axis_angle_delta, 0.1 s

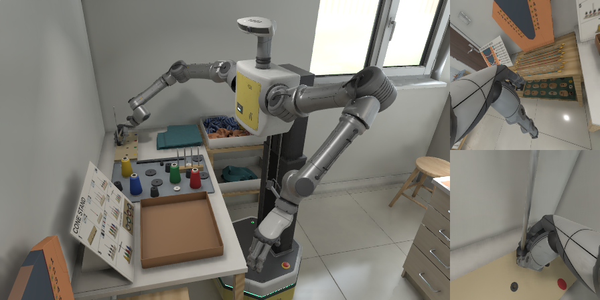R 640 -624 42, 40 24 -88, 50 -87 -1, 22, tips 15 28 135, 26 66 136, 7 66 136, -11 44 71. L 378 617 214, 0 0 -100, -92 -40 0, 104, tips 9 10 133, 25 -112 135, 6 -113 135, -11 -113 131. Base. Camera 784 1188 948, -37 -79 -49, -91 42 2

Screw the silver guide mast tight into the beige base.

right position: 0.0 0.2 0.0; rotation: 0.00 0.00 -1.00 17.1; gripper: 0.4; thumb: 0.2 1.8 -0.5; index: -0.2 -1.1 -0.4; middle: -0.1 -0.7 -0.4; ring: 0.0 0.0 -0.3
left position: 0.0 0.0 0.0
base: 0.0 0.0 0.0
